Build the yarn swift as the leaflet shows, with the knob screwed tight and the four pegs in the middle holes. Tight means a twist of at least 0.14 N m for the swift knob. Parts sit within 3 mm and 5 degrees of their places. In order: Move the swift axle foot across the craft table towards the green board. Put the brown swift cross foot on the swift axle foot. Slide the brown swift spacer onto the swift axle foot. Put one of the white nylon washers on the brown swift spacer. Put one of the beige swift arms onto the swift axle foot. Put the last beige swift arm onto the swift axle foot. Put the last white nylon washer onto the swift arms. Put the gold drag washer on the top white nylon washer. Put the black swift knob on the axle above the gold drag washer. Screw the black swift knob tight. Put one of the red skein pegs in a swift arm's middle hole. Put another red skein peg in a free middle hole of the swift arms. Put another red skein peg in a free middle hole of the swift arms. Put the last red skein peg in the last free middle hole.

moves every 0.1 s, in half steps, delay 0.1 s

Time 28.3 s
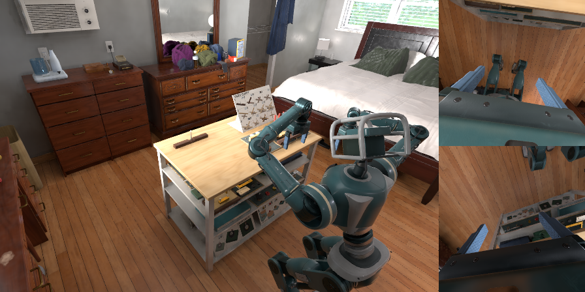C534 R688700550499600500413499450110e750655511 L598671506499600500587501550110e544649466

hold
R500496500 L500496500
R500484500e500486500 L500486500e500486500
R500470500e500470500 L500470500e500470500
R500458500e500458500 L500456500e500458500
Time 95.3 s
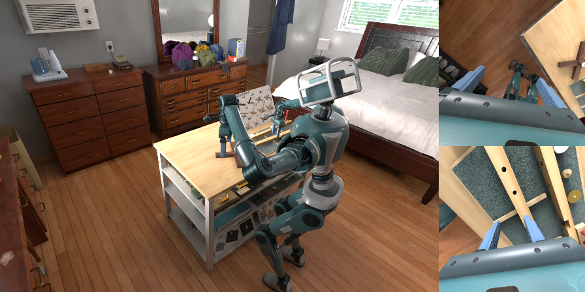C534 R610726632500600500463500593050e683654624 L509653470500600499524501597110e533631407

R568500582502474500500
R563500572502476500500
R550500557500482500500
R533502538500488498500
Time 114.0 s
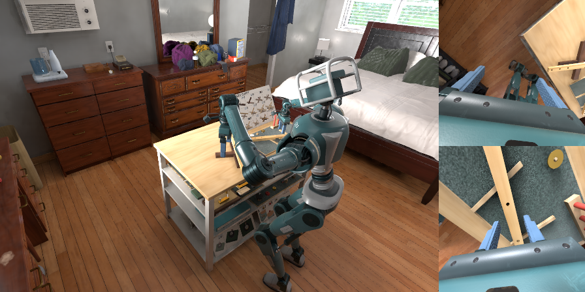C534 R620726641499600501481499598050e690654620 L509653470500600499524501597110e533631407

R500500500
hold
R500506500
R502532500
R504556500
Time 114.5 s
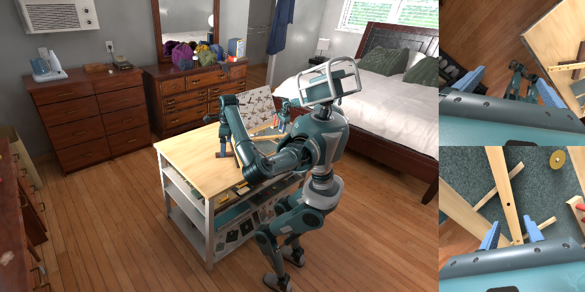C534 R620727641499600500480499598050e690654621 L509653470500600499524501597110e533631407

R502564500
R500554498
R500534498
R500516500
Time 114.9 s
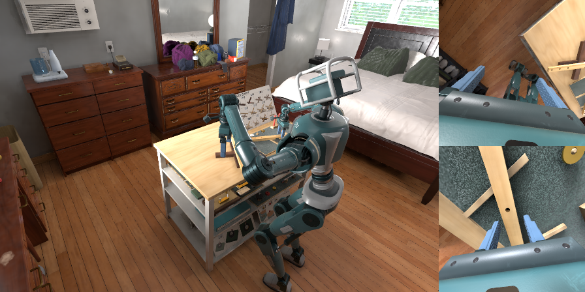C534 R620739641500600500480500598050e687656622 L509653470500600499524501597110e533631407

hold
hold
R500500500500500500460
R500500500500500500460
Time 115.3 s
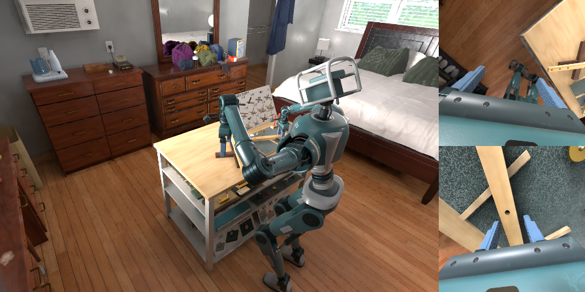C534 R620740641499600500480499598049e687656622 L509653470500600499524501597110e533631407

R500500500500500500460
R500500500500500500464
hold
hold
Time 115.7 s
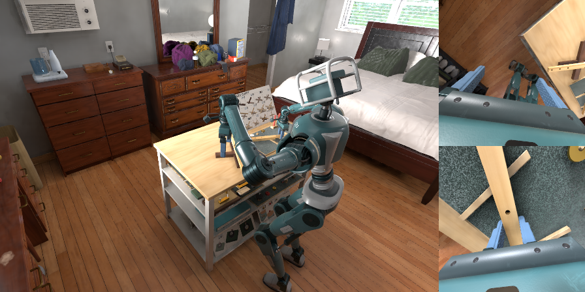C534 R620740641499600500481499598030e687656622 L509653470500600499524501597110e533631407

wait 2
R500458500
R494420498
R471410482
R445424464e473486514 Le500500500
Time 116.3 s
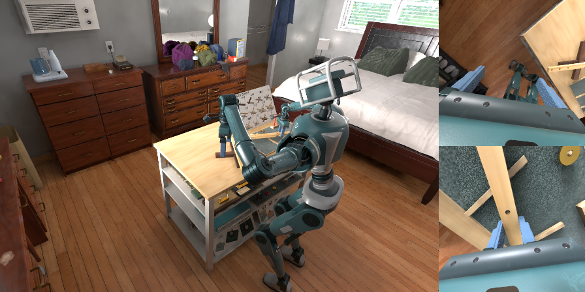C534 R619730641499600501481499598030e689654621 L509653470500600499524501597110e533631407

R424446449500502500500e448486524
R414464444e430488529
R412474438500502500500e418486528
R408474440500502500500
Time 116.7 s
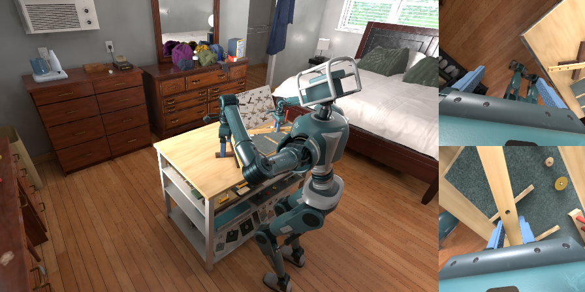C534 R603720630500600501482499598030e675651627 L509653470500600499524501597110e533631407

R406478438500502500500
R405482436498502502500
R406482440498502502500
R406478442500502502500
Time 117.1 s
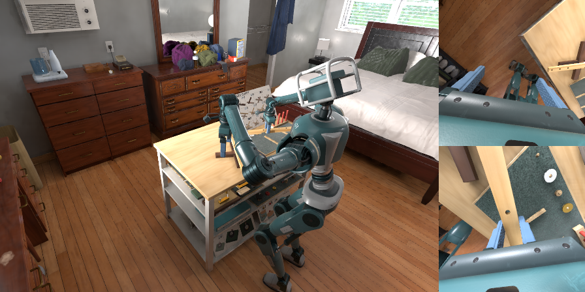C534 R583716617500600501484499599030e654649630 L509653470500600499524501597110e533631407

R404478442500502502500
R404478440500502502500e397484485
R406482438500502500500e396484477
R408484440500502500500e402490471
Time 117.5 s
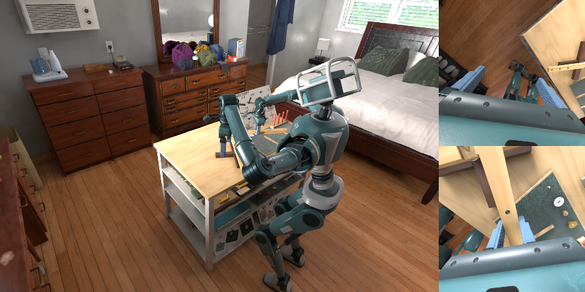C534 R563711604500600501486499599030e631646627 L509653470500600499524501597110e533631407

R414488442500504502500e409494466
R420494447
R435510458
R452528467
